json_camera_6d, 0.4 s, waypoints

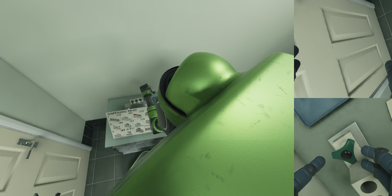R 2 -9 1071, 1 57 82, -24 80 -55, 54, tips 0 -36 145, 12 35 147, -12 35 146. L -572 595 566, -65 18 74, 65 63 42, 126, tips 0 75 145, 12 -74 147, -12 -74 147. Base. Head -52 55. Camera 1014, 0 -57 -82
{"right": {"position": [0.002, -0.009, 1.071], "rotation": [0.971, 0.194, -0.143, -0.241, 0.798, -0.553], "gripper": 0.054, "thumb": [0.000, -0.036, 0.145], "index": [0.012, 0.035, 0.147], "middle": [-0.012, 0.035, 0.146]}, "left": {"position": [-0.572, 0.595, 0.566], "rotation": [0.389, -0.755, 0.529, 0.650, 0.632, 0.423], "gripper": 0.126, "thumb": [0.000, 0.075, 0.145], "index": [0.012, -0.074, 0.147], "middle": [-0.012, -0.074, 0.147]}, "base": [0.000, 0.000, 0.000], "head": [-0.909, 0.959]}

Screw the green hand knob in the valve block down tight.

{"right": {"position": [0.003, 0.004, 1.088], "rotation": [0.986, 0.134, -0.101, -0.168, 0.809, -0.563], "gripper": 0.055, "thumb": [0.000, -0.036, 0.145], "index": [0.012, 0.036, 0.147], "middle": [-0.012, 0.035, 0.146]}, "left": {"position": [-0.572, 0.595, 0.566], "rotation": [0.389, -0.754, 0.529, 0.650, 0.632, 0.423], "gripper": 0.126, "thumb": [0.000, 0.075, 0.145], "index": [0.012, -0.074, 0.147], "middle": [-0.012, -0.074, 0.147]}, "base": [0.000, 0.000, 0.000], "head": [-0.907, 0.959]}
